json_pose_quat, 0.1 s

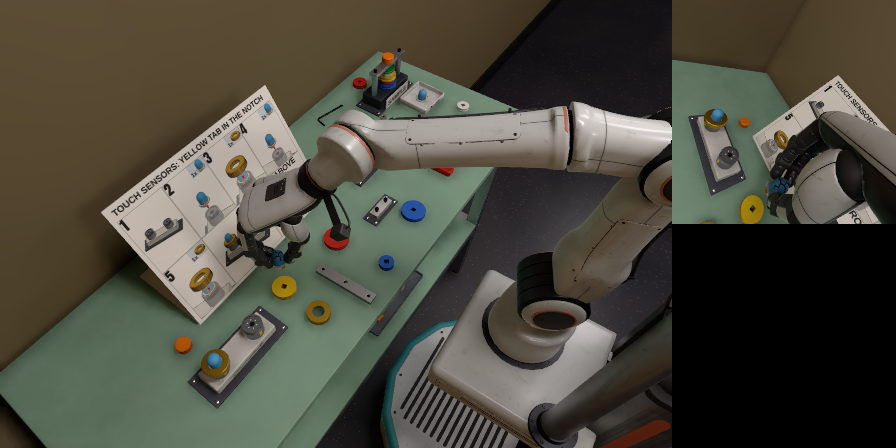R 504 243 1012, 1 1 -100, 84 55 1, 15, tips 21 46 176, 34 82 178, 9 82 178, -14 60 81, -31 59 74. Camera 134 556 1749, 35 -47 -81, -82 -57 -2
{"arm": {"position": [0.504, 0.243, 1.012], "rotation": [0.000, -0.474, -0.880, -0.008], "gripper": 0.015, "thumb": [0.021, 0.046, 0.176], "index": [0.034, 0.082, 0.178], "middle": [0.009, 0.082, 0.178], "ring": [-0.014, 0.060, 0.081], "little": [-0.031, 0.059, 0.074]}}

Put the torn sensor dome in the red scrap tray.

{"arm": {"position": [0.506, 0.198, 1.020], "rotation": [-0.002, -0.523, -0.852, -0.002], "gripper": 0.000, "thumb": [0.021, 0.052, 0.174], "index": [0.033, 0.080, 0.177], "middle": [0.009, 0.078, 0.176], "ring": [-0.014, 0.061, 0.080], "little": [-0.031, 0.059, 0.073]}}
